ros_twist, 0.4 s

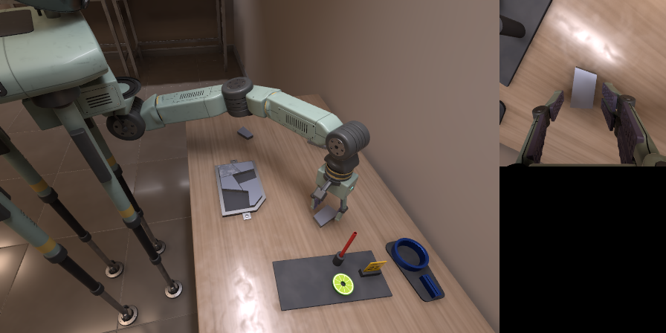R 601 -547 47, 4 -6 -100, -21 98 -7, 58. Base. Camera 181 -772 650, 38 57 -72, 84 -54 2

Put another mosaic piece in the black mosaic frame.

twist: {linear: {x: 0.002, y: -0.002, z: -0.041}, angular: {x: 0.13, y: 0.07, z: -0.15}}
gripper: {position: 0.058}
cmd_vel: {linear: {x: 0.000, y: 0.000}, angular: {z: 0.000}}
